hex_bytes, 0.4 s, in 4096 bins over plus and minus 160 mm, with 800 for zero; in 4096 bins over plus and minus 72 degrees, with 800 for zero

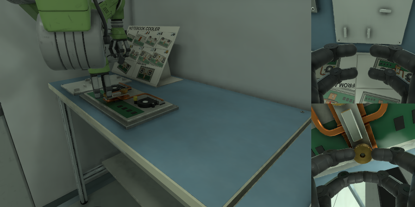R -190 247 656, 1 100 3, 37 2 -93, 19, tips 18 -17 132, 18 18 129, -18 5 130, -18 -5 130. L -185 178 1027, 0 100 0, -66 0 75, 15, tips 18 15 130, 18 -16 131, -18 -15 130, -18 15 130. Base. Camera 283, 0 39 92, 100 1 0

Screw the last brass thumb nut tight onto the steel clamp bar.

85474D7FE8757F9DA6F948008008008008008008008008008008008008007FB7FE800800800E10800800800800800800800800800800800800800800800
